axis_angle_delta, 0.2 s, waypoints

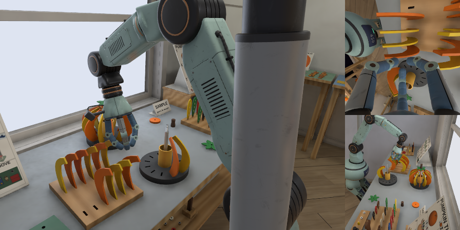R 399 -51 167, -39 3 -92, 73 -59 -33, 21, tips 0 -19 146, 16 9 147, -16 9 147. Base. Camera -90 413 564, 53 -75 -40, -80 -60 8

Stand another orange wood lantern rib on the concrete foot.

position: 0.0 0.6 -0.8; rotation: 0.63 0.73 0.26 2.6; index: 0.0 0.0 0.0; middle: 0.1 0.0 -0.1
base: 0.0 0.0 0.0
